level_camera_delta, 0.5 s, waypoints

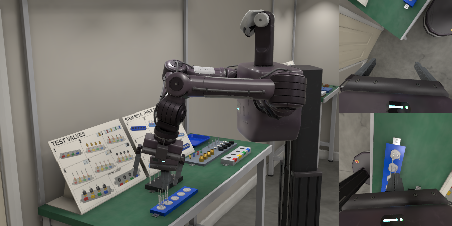R -25 636 1518, 0 100 0, -96 0 29, 1. L -50 459 1170, -24 96 12, 97 25 -2, 110. Base. Camera 1519, 0 22 97, 100 2 0

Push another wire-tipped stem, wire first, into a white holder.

R501509500500501500499 L500500500500500500500 B500500500
